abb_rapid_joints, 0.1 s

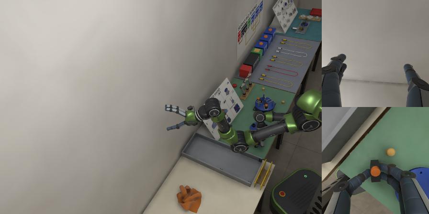R joints -51 24 72 38 -103 70, 366 237 843, 8 11 -99, 96 -27 4, 15, tips 0 -17 145, 12 16 146, -12 15 147. L joints 57 58 107 -4 -107 -7, 451 812 1508, 55 83 12, -4 17 -98, 126, tips 0 75 145, 12 -74 147, -12 -74 146. Torso joints 659. Base. Camera -433 1137 2592, 66 -22 -72, -50 -84 -20
T_ROB_R: MoveAbsJ [-50.8,23.7,71.9,38.0,-102.9,70.1], vmax, fine, tool0;
T_ROB_R: g_MoveTo 15.1;
T_ROB_R: Set_thumb [0.0,-16.5,144.8];
T_ROB_R: Set_index [11.5,16.3,146.4];
T_ROB_R: Set_middle [-11.5,15.0,147.2];
T_ROB_L: MoveAbsJ [57.4,57.5,107.4,-4.4,-107.2,-7.4], vmax, fine, tool0;
T_ROB_L: g_MoveTo 126.1;
T_ROB_L: Set_thumb [0.0,75.2,145.4];
T_ROB_L: Set_index [11.5,-73.6,146.7];
T_ROB_L: Set_middle [-11.5,-73.7,146.3];
Set_torso [659.2];
Set_base [0.0,0.0,0.0];

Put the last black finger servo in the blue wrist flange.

T_ROB_R: MoveAbsJ [-51.4,20.4,77.8,30.5,-108.5,47.5], vmax, fine, tool0;
T_ROB_R: g_MoveTo 0.6;
T_ROB_R: Set_thumb [0.0,-6.0,140.8];
T_ROB_R: Set_index [11.5,8.2,143.6];
T_ROB_R: Set_middle [-11.5,4.9,143.8];
T_ROB_L: Set_index [11.5,-74.1,146.5];
T_ROB_L: Set_middle [-11.5,-74.6,146.3];
